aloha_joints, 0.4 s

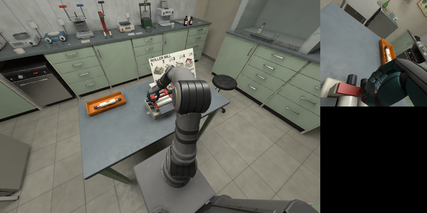R joints 33 15 7 102 38 66 -104, 449 -81 138, -1 -1 -100, 49 87 -1, 21, tips 12 22 104, 18 56 105, 3 55 104. Torso joints 514. Base. Head -29 50. Camera 6 120 642, 56 -32 -76, -49 -87 0
[0.570, 0.263, 0.114, 1.783, 0.670, 1.159, -1.816, 0.26, 0.012, 0.022, 0.104, 0.018, 0.056, 0.105, 0.003, 0.055, 0.104, 0.514, 0.000, 0.000, 0.000, -0.511, 0.869]

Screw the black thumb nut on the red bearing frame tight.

[0.500, -0.011, 0.103, 2.120, 0.705, 0.620, -1.172, 0.08, 0.014, 0.035, 0.101, 0.017, 0.047, 0.102, 0.004, 0.053, 0.104, 0.514, 0.000, 0.000, 0.001, -0.510, 0.868]
